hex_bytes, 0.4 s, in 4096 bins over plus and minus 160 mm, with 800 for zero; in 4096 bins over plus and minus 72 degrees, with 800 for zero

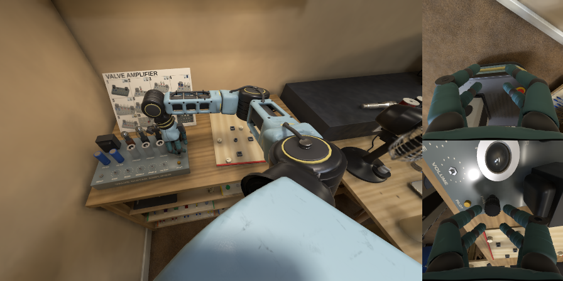R -129 477 364, 21 98 0, 2 0 100, 34, tips 18 -25 131, 19 25 131, -19 21 130, -19 -20 130. L -214 980 -309, 7 99 -7, -60 10 79, 40, tips 19 28 131, 19 -28 131, -19 -28 131, -19 27 131. Base. Head -47 50. Camera 1398, 0 77 64, 100 0 0

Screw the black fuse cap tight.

84589E7ED6D47FA2A8B6980080080080080080080080E8098007F080F800800800800800800A42800800800800800800800800800800800800800800800800800
